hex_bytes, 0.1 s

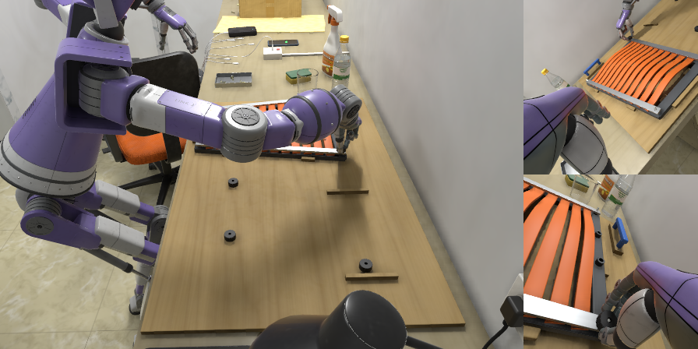R 214 655 981, 0 100 0, 43 0 90, 17, tips 13 31 124, 23 64 125, 6 63 124, -10 40 63. L -312 495 1387, 0 100 1, -96 0 28, 96, tips 15 12 123, 21 -106 124, 4 -106 125, -13 -107 122. Base. Camera 1479, -2 61 79, 100 3 0

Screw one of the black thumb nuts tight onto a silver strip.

7FC8067F6804802931FBA800800800800800800800800800800800800800800800800800800000800800800800800800800800800800800800800800800
